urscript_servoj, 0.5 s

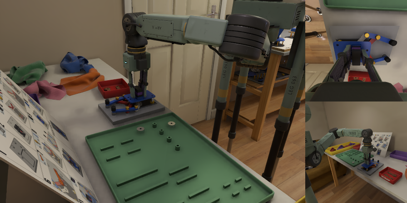R joints -18 108 84 116 71 87 11, 542 -291 71, 0 0 -100, 94 -33 0, 26. Torso joints 589. Camera 1118 265 436, -68 -57 -45, -64 76 1
servoj([-0.3082, 1.8904, 1.4702, 2.0181, 1.2410, 1.5225, 0.1882])
rq_move(199)
set_torso([0.589])

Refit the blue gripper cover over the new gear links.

servoj([-0.3042, 1.8824, 1.4840, 2.0211, 1.2533, 1.5127, 0.1853])
rq_move(217)
